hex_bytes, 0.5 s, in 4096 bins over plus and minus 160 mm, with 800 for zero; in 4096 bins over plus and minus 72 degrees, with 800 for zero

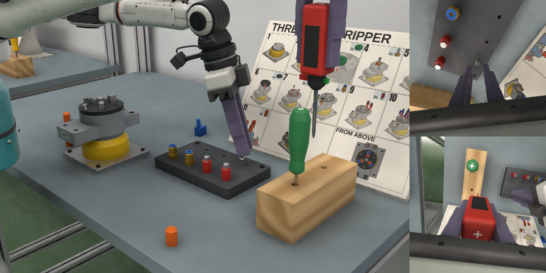R 175 156 725, 0 100 0, -70 1 71, 42. L 68 355 840, 25 97 -6, 23 0 97, 23. Base. Camera 414, -1 37 93, 100 3 0

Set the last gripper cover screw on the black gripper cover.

800800800800800800C05815806863800800800D27800800800
